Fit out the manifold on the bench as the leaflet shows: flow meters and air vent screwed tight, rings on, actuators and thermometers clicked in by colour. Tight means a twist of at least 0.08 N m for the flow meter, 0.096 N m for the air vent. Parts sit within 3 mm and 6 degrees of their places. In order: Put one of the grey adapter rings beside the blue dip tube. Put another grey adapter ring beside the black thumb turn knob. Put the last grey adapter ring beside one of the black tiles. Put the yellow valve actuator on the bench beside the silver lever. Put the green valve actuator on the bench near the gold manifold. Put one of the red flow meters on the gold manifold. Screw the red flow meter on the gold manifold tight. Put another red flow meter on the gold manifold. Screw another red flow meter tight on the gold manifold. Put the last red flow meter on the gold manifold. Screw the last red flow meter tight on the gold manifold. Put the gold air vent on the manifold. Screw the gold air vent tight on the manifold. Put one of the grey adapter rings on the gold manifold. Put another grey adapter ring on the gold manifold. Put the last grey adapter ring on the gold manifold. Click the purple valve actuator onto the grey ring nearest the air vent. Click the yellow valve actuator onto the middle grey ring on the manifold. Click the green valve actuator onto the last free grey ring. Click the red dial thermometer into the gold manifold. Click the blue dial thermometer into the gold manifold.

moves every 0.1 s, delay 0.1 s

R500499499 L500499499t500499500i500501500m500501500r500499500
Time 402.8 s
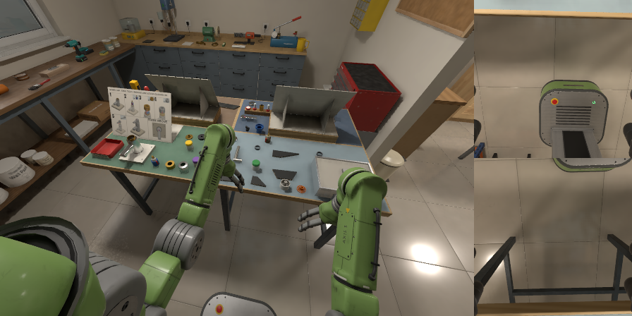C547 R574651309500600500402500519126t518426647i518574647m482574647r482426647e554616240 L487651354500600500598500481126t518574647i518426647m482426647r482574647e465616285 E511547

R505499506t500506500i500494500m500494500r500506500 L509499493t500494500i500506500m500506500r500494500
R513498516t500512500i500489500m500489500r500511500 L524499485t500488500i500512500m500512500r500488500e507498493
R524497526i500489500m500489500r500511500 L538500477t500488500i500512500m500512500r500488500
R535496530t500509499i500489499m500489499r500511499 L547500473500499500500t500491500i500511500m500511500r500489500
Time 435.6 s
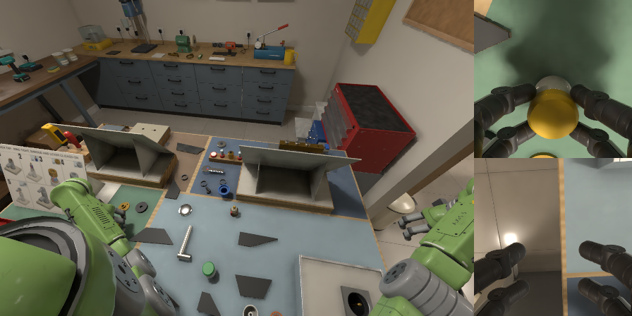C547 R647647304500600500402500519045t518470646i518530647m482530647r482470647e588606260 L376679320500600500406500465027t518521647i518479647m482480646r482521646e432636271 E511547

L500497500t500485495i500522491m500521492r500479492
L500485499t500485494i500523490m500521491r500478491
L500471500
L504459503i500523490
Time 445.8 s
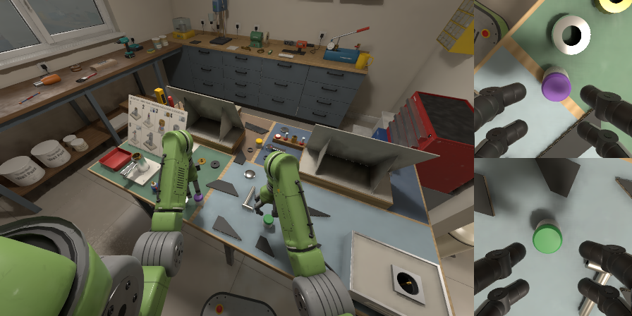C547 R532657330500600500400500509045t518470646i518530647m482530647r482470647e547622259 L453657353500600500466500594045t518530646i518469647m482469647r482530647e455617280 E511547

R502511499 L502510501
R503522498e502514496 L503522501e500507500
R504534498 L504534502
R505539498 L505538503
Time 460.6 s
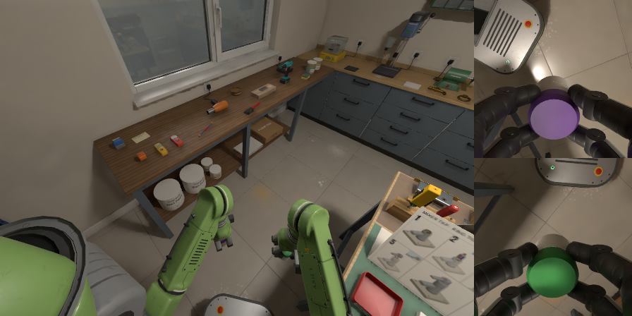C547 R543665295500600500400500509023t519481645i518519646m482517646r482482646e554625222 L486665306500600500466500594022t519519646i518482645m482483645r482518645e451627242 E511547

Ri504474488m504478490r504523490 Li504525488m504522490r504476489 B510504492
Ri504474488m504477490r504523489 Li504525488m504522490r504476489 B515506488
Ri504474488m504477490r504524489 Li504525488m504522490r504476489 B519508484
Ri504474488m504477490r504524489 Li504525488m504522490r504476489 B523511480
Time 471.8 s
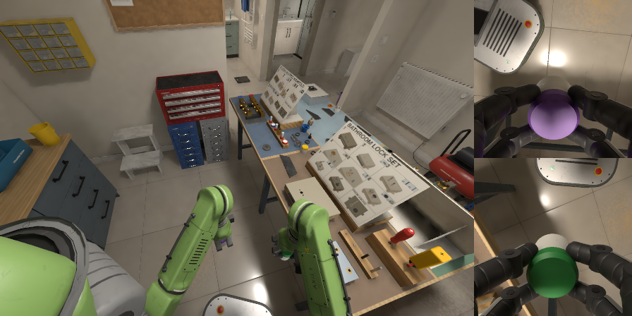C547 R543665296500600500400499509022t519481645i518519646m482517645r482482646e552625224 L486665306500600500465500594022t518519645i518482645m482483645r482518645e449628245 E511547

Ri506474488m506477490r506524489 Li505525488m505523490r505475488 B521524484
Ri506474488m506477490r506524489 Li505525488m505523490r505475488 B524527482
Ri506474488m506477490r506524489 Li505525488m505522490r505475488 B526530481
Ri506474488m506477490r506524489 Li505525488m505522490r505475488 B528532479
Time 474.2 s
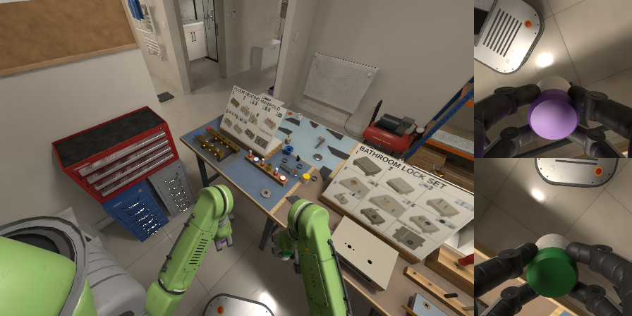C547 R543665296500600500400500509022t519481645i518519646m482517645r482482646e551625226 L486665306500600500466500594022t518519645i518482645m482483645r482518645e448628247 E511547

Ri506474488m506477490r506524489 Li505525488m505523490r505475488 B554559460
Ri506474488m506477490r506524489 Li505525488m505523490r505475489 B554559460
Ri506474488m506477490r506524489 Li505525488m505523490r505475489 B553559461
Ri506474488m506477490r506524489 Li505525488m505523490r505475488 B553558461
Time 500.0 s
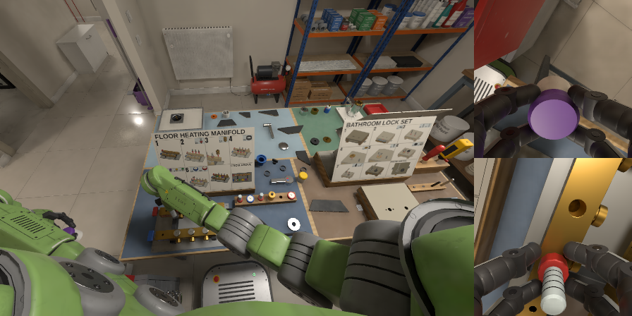C554 R438688316501600500565500424018t518483647i518517647m482517646r482483646e504620276 L356660283500600500440500580022t518519645i518482645m482483645r482518645e425612251 E494554

R501498499500438500500 Li507525489m507523490r507475488
R501498499500438500500 Li507525489m507523490r507475488
R501499499500438500500 Li507525489m507523490r507475488
R502499499500439500500 Li507525489m507523490r507475488
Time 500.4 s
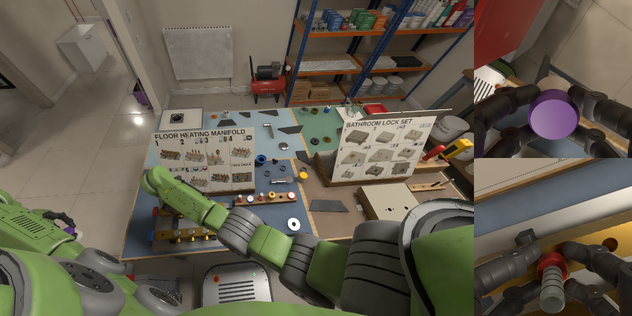C554 R438687316501600500600499502018t518483647i518517647m482517646r482483646e504617276 L356660283500600500440500580022t518519645i518482645m482483645r482518645e425612251 E494554

R502499499500439500500 Li507525489m507523490r507475488
R502499499500439500500 Li507525489m507523490r507475488
R501499499500438501500 Li507525489m507523490r507475488
R501499499500438501500 Li507525489m507523490r507475488
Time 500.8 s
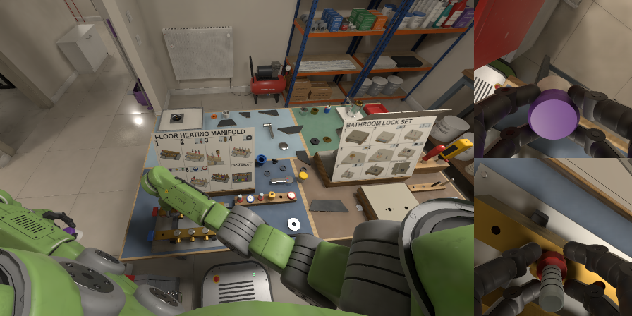C554 R438687316500600500562500578018t518483647i518517647m482517646r482483646e504615276 L356660283500600500440500580022t518519645i518482645m482483645r482518645e425612251 E494554

R501499499500439500500 Li507525489m507523490r507475488
R501499499500442500500 Li507525489m507523490r507475488
R501499499500463500500 Li507525489m507523490r507475488
R502499499500485500500 Li507525489m507523490r507475488
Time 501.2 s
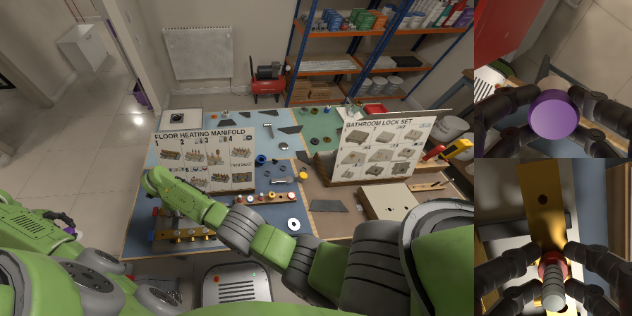C554 R438687316500600500492500600018t518483647i518517647m482517646r482483646e504613277 L356660283500600500440500580022t518519645i518482645m482483645r482518645e425612251 E494554

Li507525489m507523490r507475488
Li507525489m507523490r507475488
Li507525489m507523490r507475488
Li507525489m507523490r507475488
Li507525489m507523490r507475488
Li507525489m507523490r507475488
Li507525489m507523490r507475488
Li507525489m507523490r507475488
Li507525489m507523490r507475488
Li507525489m507523490r507475488
Rt500505500i500495500m500495500r500505500 Li507525489m507523490r507475488
Li507525489m507523490r507475488
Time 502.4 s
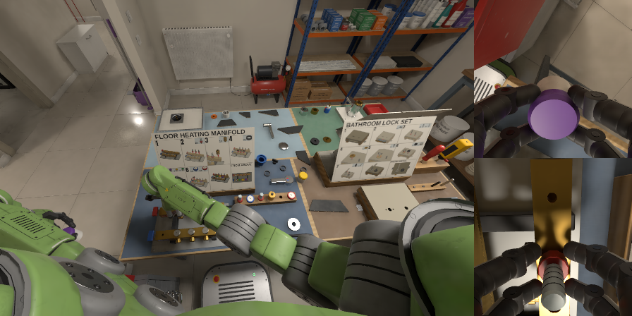C554 R438687316500600500490500600018t518483647i518517647m482517646r482483646e504613277 L356660283500600500440500580022t518519645i518482645m482483645r482518645e425612251 E494554

Rt500505500i500495500 Li507525489m507523490r507475488
Rt500505500i500495500m500495500r500505500 Li507525489m507523490r507475488
Rt500505500i500495500m500495500r500505500 Li507525489m507523490r507475488
Rt500505500i500495500m500495500r500505500 Li507525489m507523490r507475488
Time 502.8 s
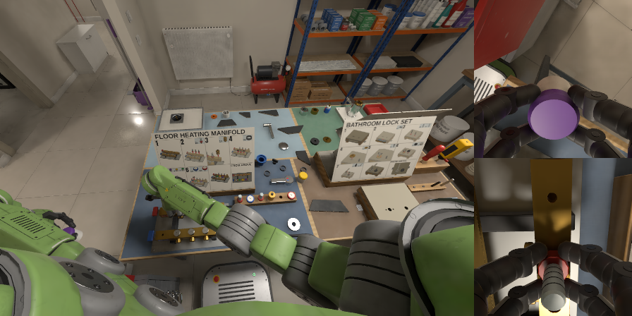C554 R438687316500600500490500600006t518489647i518511647m482511647r482489647e504613277 L356660283500600500440500580022t518519645i518482645m482483645r482518645e425612251 E494554

R501499499500512500500t500499500i500500499m500495500r500505500e498492501 Li507525489m507523490r507475488e499501501
R501499499500534500500t500502499i500497499m500499500r500501500 Li507525489m507523490r507475488
R502499499500550500500t500514493i500480490m500482490r500518491 Li507525489m507523490r507475488
R502500499500556500500t500526485i500465478m500467477r500532478 Li507525489m507523490r507475488
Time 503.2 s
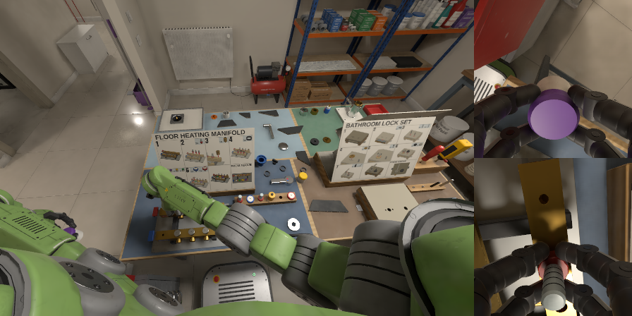C554 R438688316500600500520500598003t518491647i518509646m482508647r482493647e504613277 L356661283500600500440500580022t518519645i518482645m482483645r482518645e425613251 E494554

R502499499500558500500t500533477i500456464m500456463r500543464 Li507525489m507523490r507475488
R502499499500558500500i500459466m500458466r500541466 Li507525489m507523490r507475488
R502498498500558500500 Li507525489m507523490r507475488
R501498499500557500500t499530479 Li507525489m507523490r507475488
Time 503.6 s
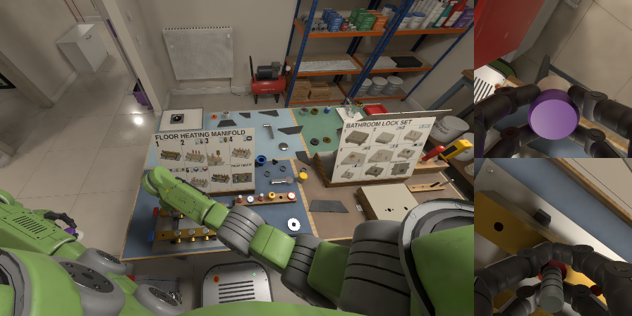C554 R439688316500600500585500552000t519495645i518505645m482505645r482495645e505616276 L356661283500600500440500580022t518519645i518482645m482483645r482518645e425613250 E494554

R501498499500557500500 Li507525489m507523490r507475488
R501498499501557500500 Li507525489m507523490r507475488
R501498499501558500500 Li507525489m507523490r507475488
R501498499500558500500 Li507525489m507523490r507475488
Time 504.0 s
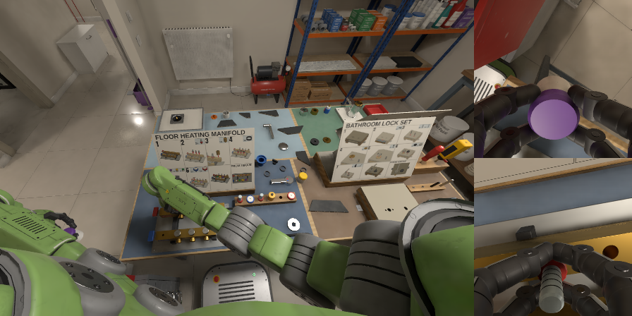C554 R438688316500600500596500474000t519496645i518505645m482505645r482495645e504619276 L356661283500600500440500580022t518519645i518482645m482483645r482518645e425613251 E494554

R502498500500557500500 Li507525489m507523490r507475488
R502498500500557500500 Li507525489m507523490r507475488
R502498500500558500500 Li507525489m507523490r507475488
R502498500500558500500 Li507525489m507523490r507475488
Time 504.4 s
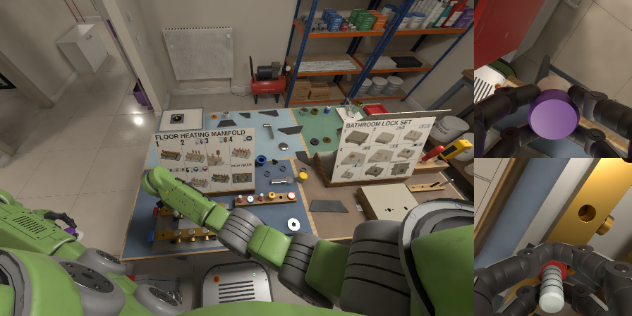C554 R439688316501600500547500411000t519496645i518505645m482505645r482495645e505621276 L356661283500600500440500580022t518519645i518482645m482483645r482518645e425613251 E494554

R502498500500557500500 Li507525489m507523490r507475488
R502498500500557500500 Li507525489m507523490r507475488
R502498500500557500500 Li507525489m507523490r507475488
R502498499500558500500 Li507525489m507523490r507475488
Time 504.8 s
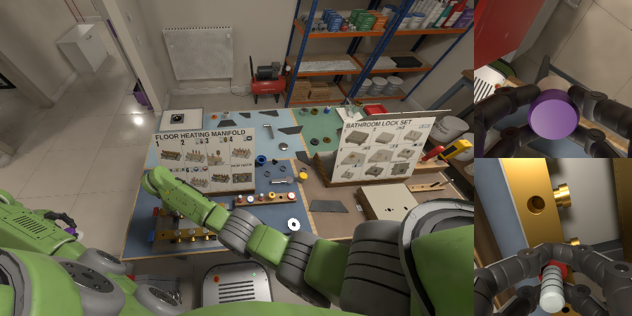C554 R438688316500600499468499405000t519496645i518505645m482505645r482496645e505623276 L356661283500600500440500580022t518519645i518482645m482483645r482518645e425613251 E494554

R503498499500558500500 Li507525489m507523490r507475488
R503498499500558500500 Li507525489m507523490r507475488
R503498499500557500500 Li507525489m507523490r507475488
R503498499500557500500 Li507525489m507523490r507475488
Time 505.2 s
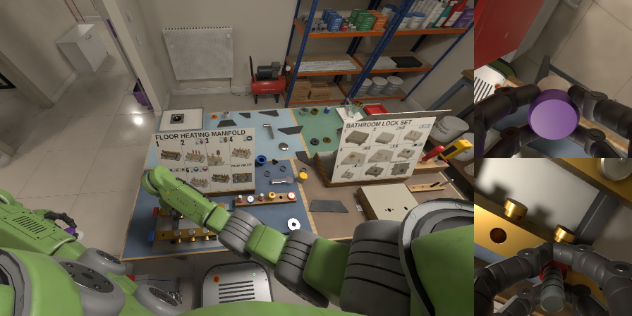C554 R439688316500600499409500460000t519496645i518505645m482505645r482496645e505624276 L356661283500600500440500580022t518519645i518482645m482483645r482518645e426613250 E494554

R503498499500558500500 Li507525489m507523490r507475488
R503498499500558500500 Li507525489m507523490r507475488
R502498499500557500500 Li507525489m507523490r507475488
R502498499500557500500 Li507525489m507523490r507475488
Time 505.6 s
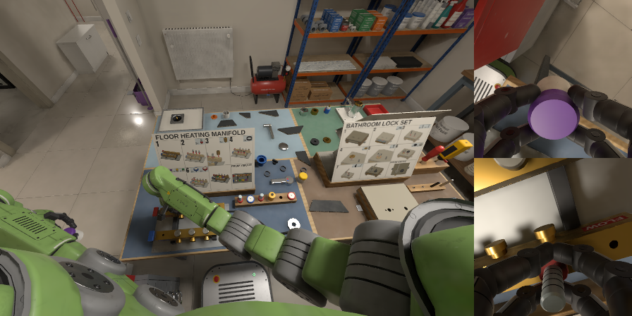C554 R439688316500600500408500539000t519496645i518505645m482505645r482496645e505626276 L356661283500600500440500580022t518519645i518482645m482483645r482518645e426613250 E494554

R502498499500545500500 Li507525489m507523490r507475488
R503498499500524500500 Li507525489m507523490r507475488
Li507525489m507523490r507475488
Li507525489m507523490r507475488
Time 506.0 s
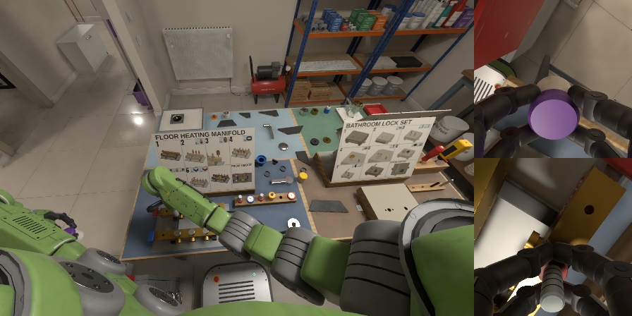C554 R438688316500600500439500580000t519496645i518505645m482505645r482496645e505626276 L356661283500600500440500580022t518519645i518482645m482483645r482518645e425613250 E494554

Li507525489m507523490r507475488
R502499499500500500500 L502497499t498484494i507525489m507523490r507475488
Li507525489m507523490r507475488
Li507525489m507523490r507475488
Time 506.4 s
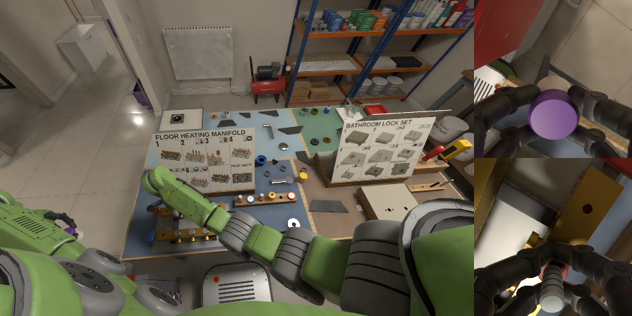C554 R438688316500600500440500580000t519496645i518505645m482505645r482496645e505626276 L356661283500600500440500580022t518519646i518482645m482483645r482518645e425613251 E494554

Li507525489m507523490r507475488
Rt500528481i500461469m500461469r500538469 Li507524489m507522490r507475488
Rt500516490i500475484m500475484r500525484 Li507524489m507522490r507475488
Rt500498499i500498498m500499498r500501498 Li507524489m507522490r507475488
Rt499488502i500511502m500511502r500488502 Li507524489m507522490r507475488
Ri500511502m500511502 Li507524489m507522490r507475488
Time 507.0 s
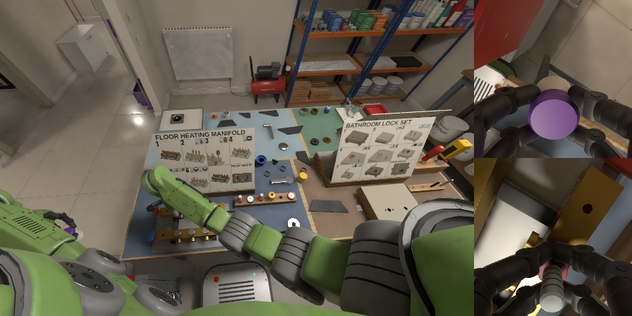C554 R438688316500600500440500580000t519492645i518506645m482507645r482494645e505626276 L356661283500600500440500580022t518519646i518482645m482483645r482518645e425613251 E494554

Rt499491502i500512502m500510502r500489502 Li507524489m507522490r507476488
Ri500508501 Li507524489m507522490r507476488
Rt500499500i500503500m500502500r500498500 Li507524489m507522490r507475488
R501498499500491500500 Li507524489m507522490r507475488
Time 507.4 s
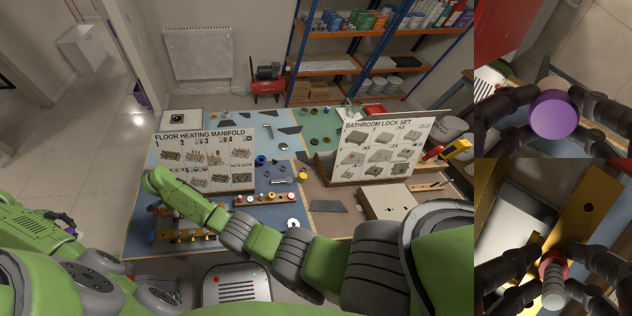C554 R438688316500600500440500580019t518483647i518518647m482517647r482483647e504626276 L356661283500600500440500580022t518519646i518482645m482483645r482518645e425613251 E494554

R501497499500470500500i500499500 Li507525489m507523490r507475488
R501498498500452500500 Li507525489m507523490r507475488
R502499498500444500500 Li507525488m507523489r507475488
R502499499500443500500 Li507525489m507522490r507475489
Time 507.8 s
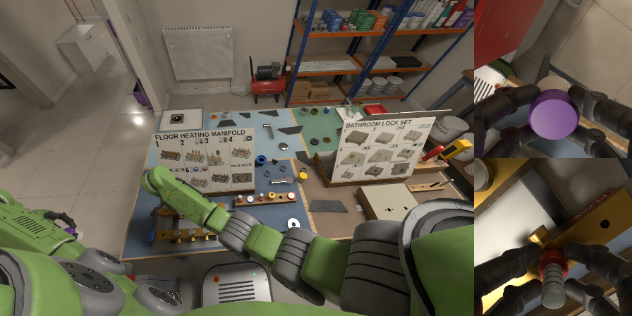C554 R438688316500600499406500534018t518483647i518517647m482516647r482483647e505625276 L356661283500600500440500580022t518519646i518482645m482483645r482518645e425613251 E494554

R501499500500442501500 Li507524489m507522490r507475489
R501499499500442500500 Li507525489m507522490r507475488
R501499499500443500500 Li507524489m507522490r507475488
R501499499500443500500 Li507524489m507522490r507475488
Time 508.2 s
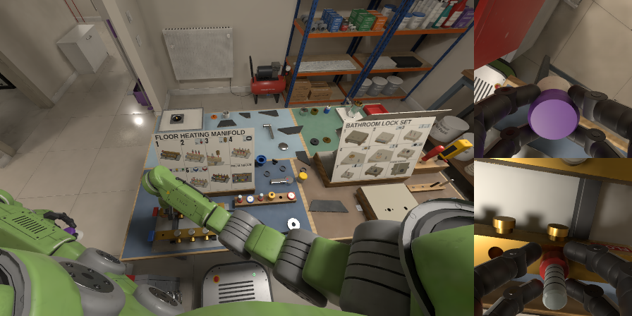C554 R438688316500600499411500455018t518483647i518517647m482516647r482483647e504624276 L356661283500600500440500580022t518519646i518482645m482483645r482518645e425613251 E494554

R501499499500443500500 Li507524489m507522490r507475489
R502499499500442500500 Li507524489m507522490r507475489
R501499499500442501500 Li507524489m507522490r507475489
R501499499500442501500 Li507524489m507522490r507475488
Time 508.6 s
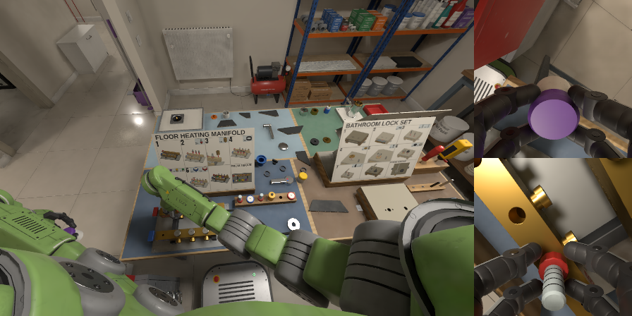C554 R438688316500600499472499404018t518483647i518517647m482516647r482483647e504623276 L356661283500600500440500580022t518519646i518482645m482483645r482518645e425613251 E494554

R501499499501443500500 Li507524489m507522490r507475488
R501499499501443500500 Li507524489m507522490r507475489
R501500499500443500500 Li507524489m507522490r507475489
R501499499500443500500 Li507524489m507522490r507475488
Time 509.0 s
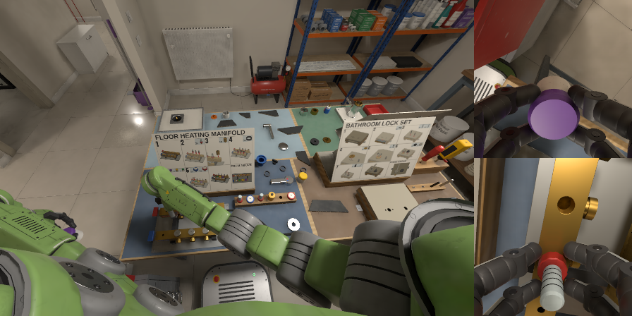C554 R438688316500600500551500414018t518483647i518517647m482516647r482483647e504621276 L356661283500600500440500580022t518519646i518482645m482483645r482518645e425613251 E494554

R502499499500443500500 Li507524489m507522490r507475488
R502499499500443500500 Li507524489m507522490r507475488
R502499499500443500500 Li507524489m507522490r507475488
R501499499500442501500 Li507524489m507522490r507475488
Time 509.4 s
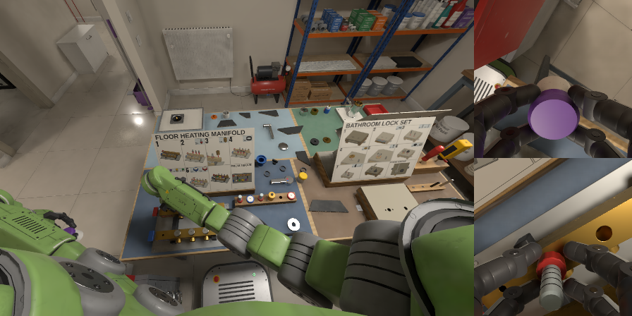C554 R438688316501600500598499478018t518483647i518517647m482516647r482483647e504620276 L356661283500600500440500580022t518519646i518482645m482483645r482518645e425613251 E494554

R501499499500442501500 Li507524489m507522490r507475488
R501499499500443500500e499491500 Li507524489m507522490r507475488
R501499499501443500500 Li507524489m507522490r507475488
R501499499500443500500 Li507524489m507522490r507475488
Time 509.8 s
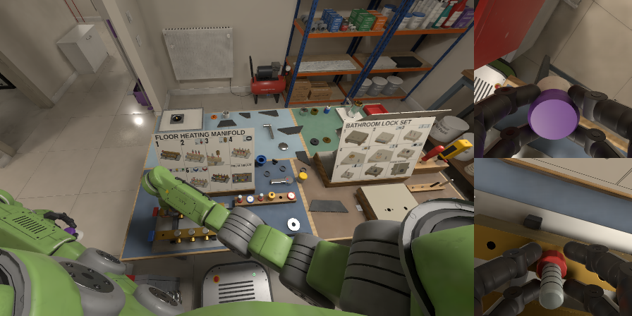C554 R438688316500600500583500556018t518483647i518517647m482516647r482483647e504617276 L356661283500600500440500580022t518519646i518482645m482483645r482518645e425613251 E494554

R502500499500443500500 Li507524489m507522490r507475488
R501499500500443501500 Li507524489m507522490r507475488
R501499499500443501500 Li507524489m507522490r507475488
R501499499500451500500 Li507524489m507522490r507475488
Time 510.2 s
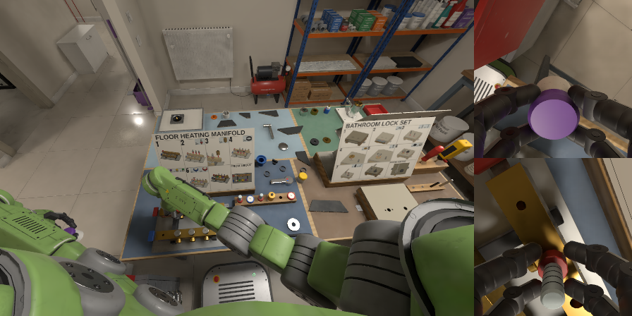C554 R438688316499600500516500599018t518483647i518517647m482516647r482483647e504615276 L356661283500600500440500580022t518519646i518482645m482483645r482518645e425613251 E494554

R502499499500471500500 Li507524489m507522490r507475488
Li507524489m507522490r507475488
R501499499 Li507524489m507522490r507475488
Li507524489m507522490r507475488
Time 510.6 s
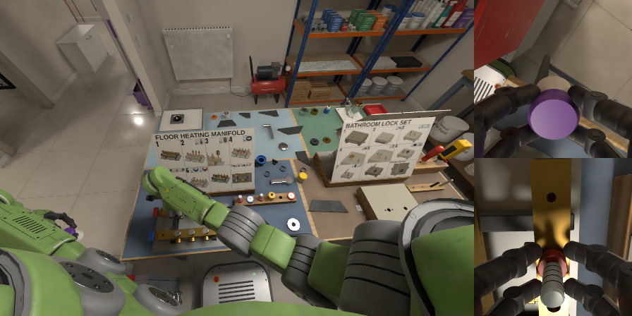C554 R438688316500600500490500600018t518483647i518517647m482516647r482483647e504615277 L356661283500600500440500580022t518519646i518482645m482483645r482518645e425613251 E494554

Rt500504500i500495500m500495500r500504500 Li507524489m507522490r507475488
Rt500505500r500505500 Li507524489m507522490r507475488
Rt500505500i500495500m500495500r500505500 Li507524489m507522490r507475488
Rt500505500i500494500m500495500r500505500 Li507524489m507522490r507475488
Rt500505500i500495500m500495500r500505500 Li507524489m507522490r507475488
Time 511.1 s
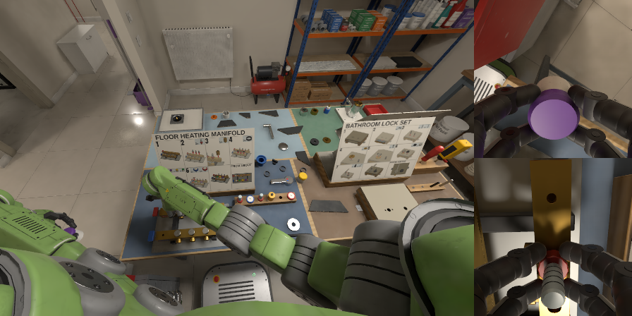C554 R438688316500600500490500600008t518488647i518512647m482512647r482488647e504615277 L356661283500600500440500580022t518519646i518482645m482483645r482518645e425613251 E494554

Rt500505500i500494500m500495500r500505500 Li507524489m507522490r507475488
R502499499500508500500t500500499i500499500m500495500r500505500 Li507524489m507522490r507475488
R502500499500529500500t500504498i500493497m500494498r500505498 Li507524489m507522490r507475488
R502500499500548500500t500518491i500475486m500476487r500523487 Li507524489m507522490r507475488
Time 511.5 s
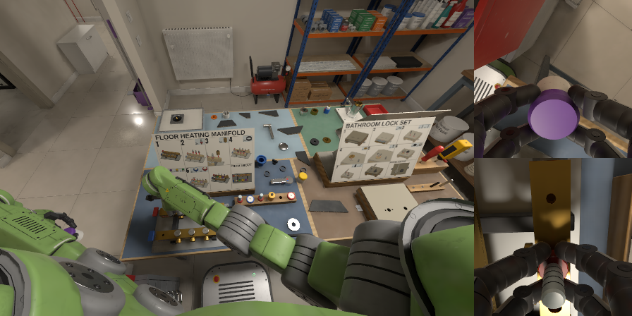C554 R438688316500600500499500600003t518490647i518509647m482508647r482492647e504615276 L356661283500600500440500580022t518519646i518482645m482483645r482518645e425613251 E494554

R501499499500556500500t500529482i500461471m500463471r500537472 Li507524489m507522490r507475488
R502499499500558500500t500532477i500457464m500457463r500542464 Li507524489m507522490r507475488
R502498499500558500500i500458465m500458465r500541466 Li507524489m507522490r507475488
R502498499500558500500t499529480 Li507524489m507522490r507475488
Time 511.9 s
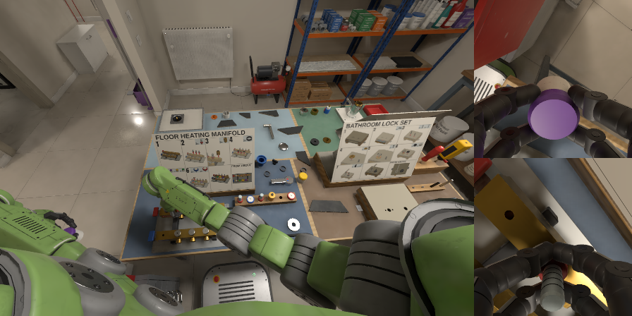C554 R439689316500600500570500571000t519496644i518505645m482505645r482495645e505618276 L356661283500600500440500580022t518519646i518482645m482483645r482518645e425613250 E494554

R501498499501558500500t499529480 Li507524489m507522490r507475488
R501498499501558500500 Li507524489m507522490r507475488
R501498499500557500500 Li507524489m507522490r507475488
R502498499500557500500 Li507524489m507522490r507475488
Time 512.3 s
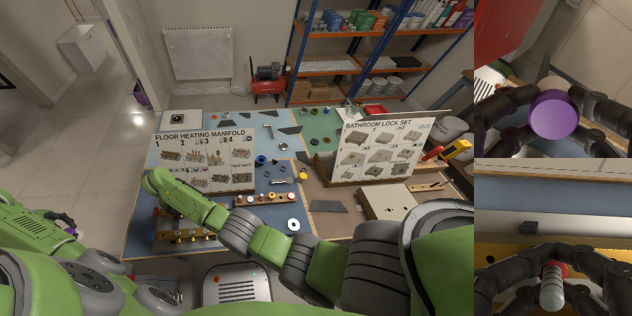C554 R438689316500600500600500497000t519496644i518505645m482504645r482495645e505620276 L356661283500600500440500580022t518519646i518482645m482483645r482518645e425613251 E494554

R502498499500558500500 Li507524489m507522490r507475488
R502498499500558500500 Li507524489m507522490r507475488
R502498500500558500500 Li507524489m507522490r507475488
R502498500500557500500 Li507524489m507522490r507475488
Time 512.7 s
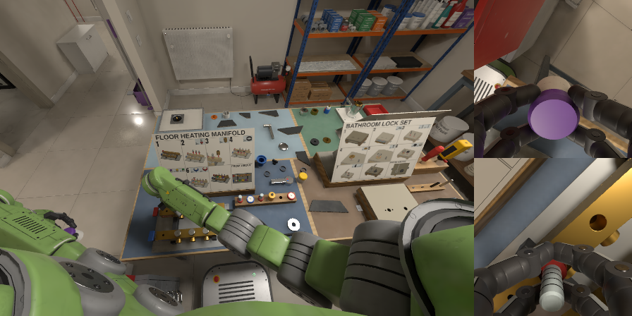C554 R439689316500600500566500425000t519496644i518505645m482504645r482495645e505622276 L356661283500600500440500580022t518519646i518482645m482483645r482518645e425613251 E494554

R502498500500557500500 Li507524489m507522490r507475488
R502498500500558500500 Li507524489m507522490r507475488
R502498500500558500500 Li507524489m507522490r507475488
R502498499500557500500 Li507524489m507522490r507475488
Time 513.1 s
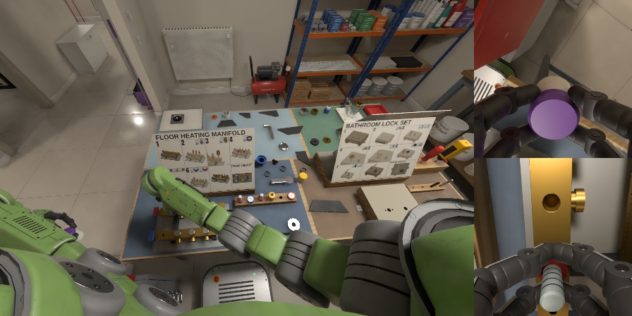C554 R438689316500600499490499400000t519496644i518505645m482505645r482495645e505623276 L356661283500600500440500580022t518519646i518482645m482483645r482518645e425613251 E494554

R502498499501558500500 Li507524489m507522490r507475488
R503498499500558500500 Li507524489m507522490r507475488
R503498499500558500500 Li507524489m507522490r507475488
R503498499500557500500 Li507524489m507522490r507475488
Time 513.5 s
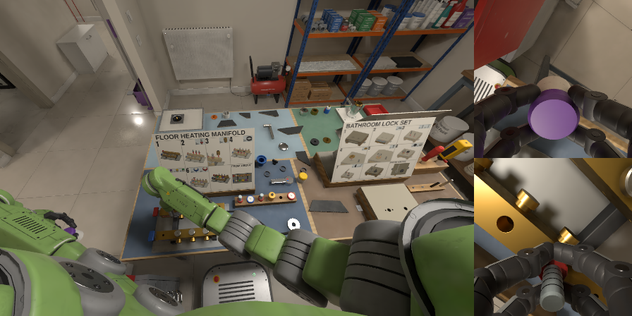C554 R438689316500600500420500439000t519496644i518505645m482505645r482496645e505625276 L356661283500600500440500580022t518519646i518482645m482483645r482518645e425613250 E494554

R502498499500557500500 Li507524489m507522490r507475488
R502498499500558500500 Li507524489m507522490r507475488
R503498499500558500500 Li507524489m507522490r507475488
R503498499500557500500 Li507524489m507522490r507475488
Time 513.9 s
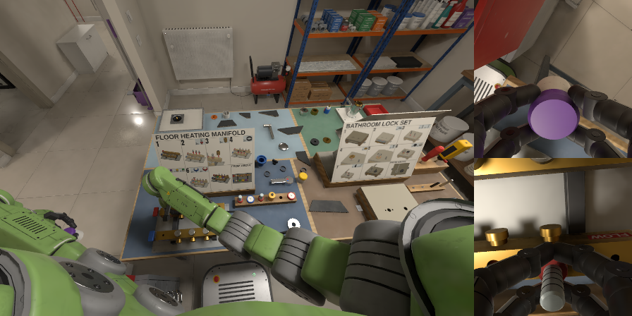C554 R438689316500600500401500517000t519496644i518505645m482505645r482496645e505626276 L356661283500600500440500580022t518519646i518482645m482483645r482518645e425613250 E494554

R502498499500557500500i500458466 Li507524489m507522490r507475488
R502498499500549500500 Li507524489m507522490r507475488
R502498499500529500500 Li507524489m507522490r507475488
Li507524489m507522490r507475488
